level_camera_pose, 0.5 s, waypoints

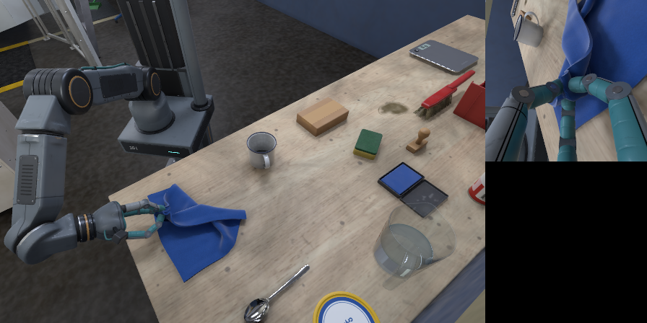R -252 602 352, 78 43 46, -37 90 -22, 5, tips 0 -8 147, 13 5 142, -6 7 146. Camera 662, -5 76 65, 100 6 0
R437651338578543546463590478005t500500500i500500500m500500500

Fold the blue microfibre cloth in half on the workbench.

R436652338580543543462590479011t500521486i483492489m525482480
